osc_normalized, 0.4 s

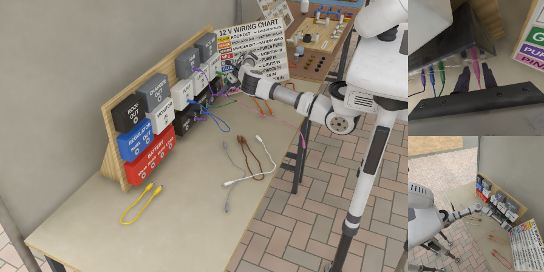R 861 -300 68, 53 32 -78, 1 -93 -38, 28. Base. Camera 145 1166 1051, 39 -69 -61, -88 -46 -4

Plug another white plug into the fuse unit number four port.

[-0.231, -0.076, 0.184, -0.019, 0.017, -0.001, 0.48, 0.000, 0.000, 0.000]
